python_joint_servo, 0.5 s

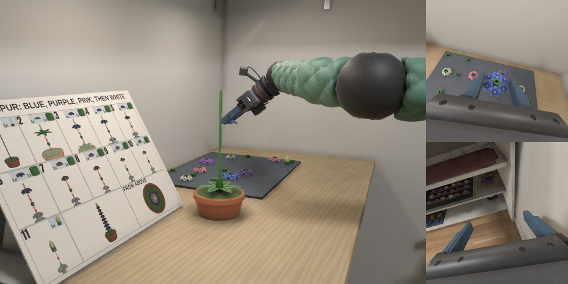R joints -35 -1 0 143 1 -50 -1, 454 -242 565, 84 0 -54, 0 -100 0, 110. L joints 93 24 -91 82 46 -69 -109, 1043 36 924, 77 6 -64, 7 -100 0, 52. Torso joints 480. Base. Camera 492 1173 1082, 46 -87 -18, -88 -47 1
right.servo_j([-0.617, -0.018, 0.008, 2.488, 0.012, -0.867, -0.026])
right.gripper.move(0.110)
left.servo_j([1.626, 0.415, -1.592, 1.423, 0.804, -1.205, -1.904])
left.gripper.move(0.052)
torso.move(0.480)
base.move(0.000, 0.000, 0.000)

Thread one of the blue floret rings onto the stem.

right.servo_j([-0.614, -0.019, 0.008, 2.495, 0.010, -0.877, -0.026])
left.servo_j([1.686, 0.599, -1.585, 1.658, 0.831, -1.344, -1.824])
left.gripper.move(0.048)
torso.move(0.476)
